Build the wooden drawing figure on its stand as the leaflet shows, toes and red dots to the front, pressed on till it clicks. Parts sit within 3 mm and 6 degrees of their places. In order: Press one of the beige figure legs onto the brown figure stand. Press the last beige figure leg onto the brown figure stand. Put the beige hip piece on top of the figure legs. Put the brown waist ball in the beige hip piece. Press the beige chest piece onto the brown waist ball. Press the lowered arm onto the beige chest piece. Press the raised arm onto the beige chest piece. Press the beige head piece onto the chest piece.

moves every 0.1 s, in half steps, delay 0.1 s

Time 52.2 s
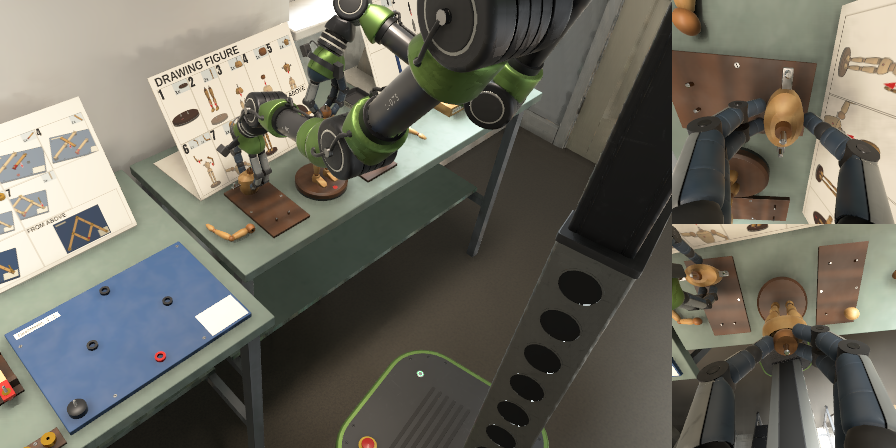C544 R503689539502600503573497568019t500482645i512517646m488518646e586654504 L461730527500600500433500574037t500528646i512474647m488474647e515642446

Lt500495499i500503499m500504499
Lt500488496i500508497m500508497
Lt500481493i500512495m500513495
Rt500507498i500493498m500492498 Lt500481493i500513495m500514495
R501498497t500499500i500499500m500499500 Li500514496m500515496
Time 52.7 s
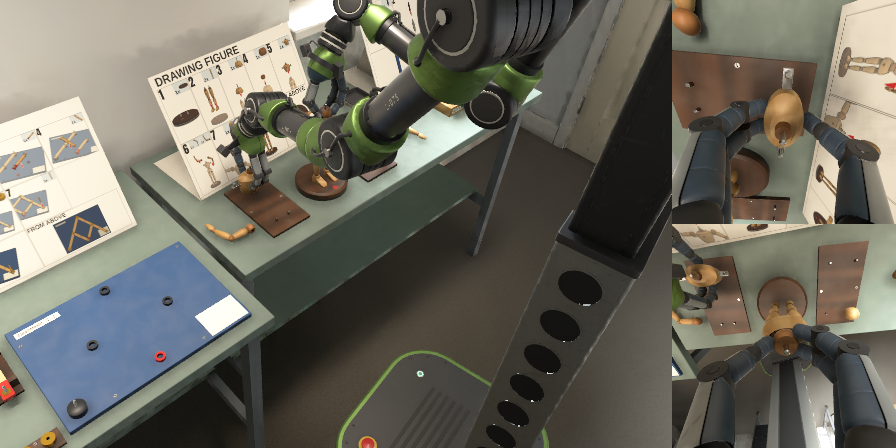C544 R503689539502600503573497568019t500482645i512517646m488518646e586654504 L461731527500600500433500574034t500526645i512475646m488475647e515642446

R501496497t500499500i500502500m500502500 L502484499i500515496
Rt500498500i500503500m500503500 L502462499t500483495
R501484497t500497500i500504500m500504500 L512434505m500516495
R502458499t500495500i500506500m500505500 L530412514
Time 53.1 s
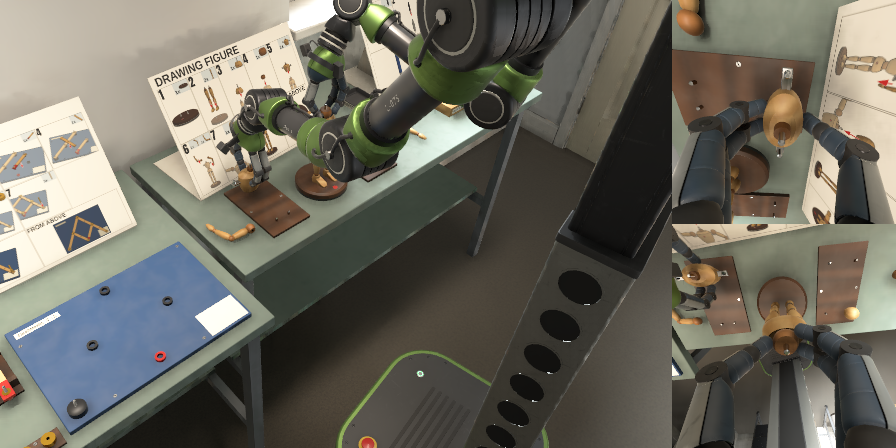C544 R503689539502600503573497568023t500480645i512519646m488521646e586654504 L461729527500600500433500574034t500525644i512475646m488475647e516643445

R507448519504494500500t500497500i500504500m500503500 L550394528
R516458553513486498500t500498500 L568388537
R527484589520478494500 L577384546
R534512615525472492500 L583386548
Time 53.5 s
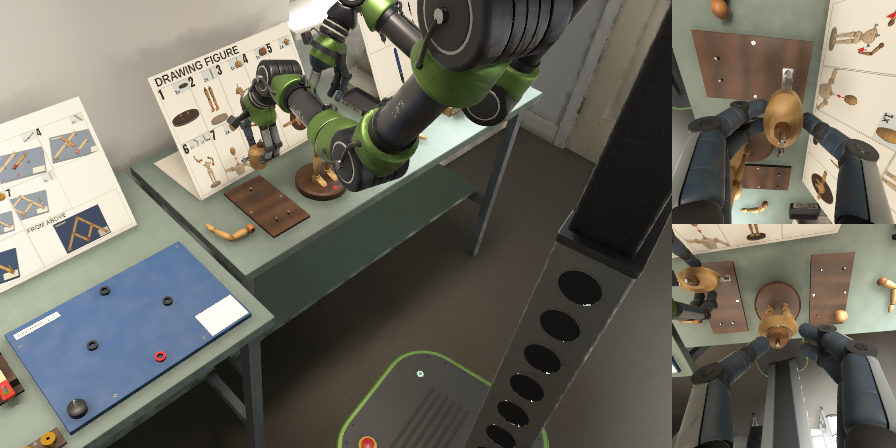C544 R504682543502600506570494571032t500475645i512524646m488524646e584653506 L469712532500600500433500574034t500526645i512475646m488475647e520645442

R542532627527466491500 L584384549500500500500
R548544630527462491500 L584384547
R557550626526458489500 L587382539
R563554620523456488500 L589382529
